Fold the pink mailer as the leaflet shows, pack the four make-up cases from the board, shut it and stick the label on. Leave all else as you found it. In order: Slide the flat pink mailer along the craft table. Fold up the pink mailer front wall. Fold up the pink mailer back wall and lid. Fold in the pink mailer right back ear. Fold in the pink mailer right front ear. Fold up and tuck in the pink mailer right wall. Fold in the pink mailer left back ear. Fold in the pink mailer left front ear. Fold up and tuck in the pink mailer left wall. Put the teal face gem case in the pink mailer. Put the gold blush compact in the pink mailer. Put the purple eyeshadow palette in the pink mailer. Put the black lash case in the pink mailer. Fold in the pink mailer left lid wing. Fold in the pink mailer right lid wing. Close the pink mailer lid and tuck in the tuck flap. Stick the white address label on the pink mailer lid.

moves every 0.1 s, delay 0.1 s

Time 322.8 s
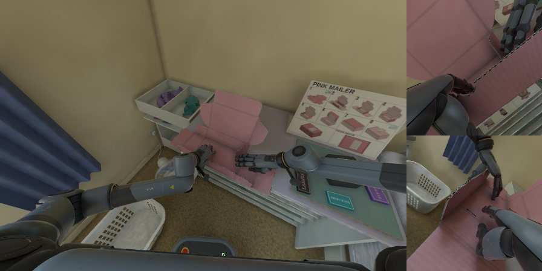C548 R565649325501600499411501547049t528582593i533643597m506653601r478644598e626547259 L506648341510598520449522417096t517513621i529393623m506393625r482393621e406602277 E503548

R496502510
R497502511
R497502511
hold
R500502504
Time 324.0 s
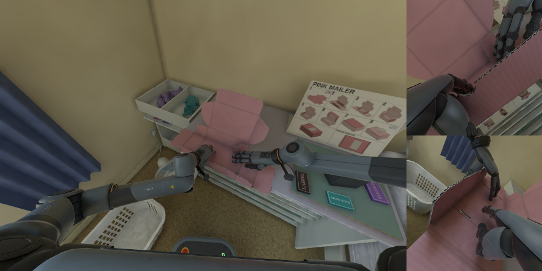C548 R562649329501600499412501547049t528582593i533643597m506653601r478644597e625548264 L506648341510598520449522417096t517513621i529393623m506393625r482393621e406602277 E503548

hold
hold
Lm500511503
hold
hold
hold
hold
hold
hold
hold
hold
hold
hold
hold
hold
hold
hold
hold
hold
hold
hold
hold
Lm500511503
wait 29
Lm500511504
hold
hold
R510501492500498500500 Lm500511503
R519500482500496500500
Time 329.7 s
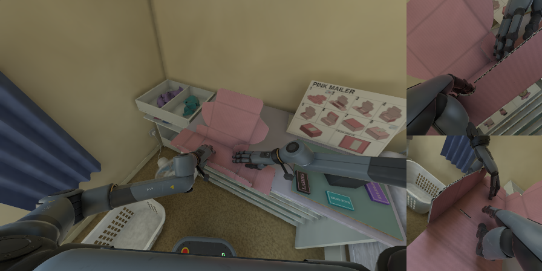C548 R563649330501600499412501547049t528582593i533643597m506653601r478644597e625549264 L506648341510597520449522417096t517513621i529393623m506393625r482393621e406602277 E503548

R523498477500496500500
R523498477500496500500
R523498478500495500500
R522499477499493500500
R520498476499491500500
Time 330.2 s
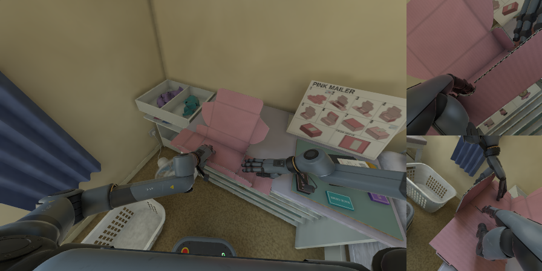C548 R574648317501600500408501540049t528582593i533643597m506653601r478644597e628544251 L506648341510597520449522417096t517513621i529393623m506393625r482393621e406602277 E503548

R520497475499490500500
R517497475499490500500
R512498475499491500500
R502501474499491500500
R492503473499491500500
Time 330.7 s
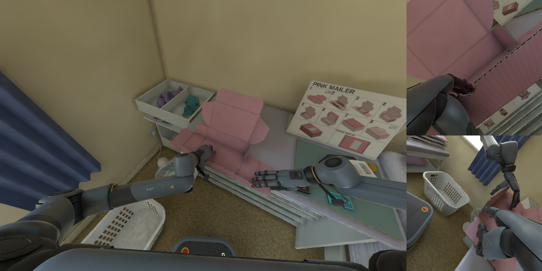C548 R582645303501600500403501523049t528582593i533643597m506653601r478644597e628538241 L506648341510597520449522417096t517513621i529393623m506393625r482393621e406602277 E503548

R483506477499494500500
R478508485499497500500
R476509498
R477509510
R485506511
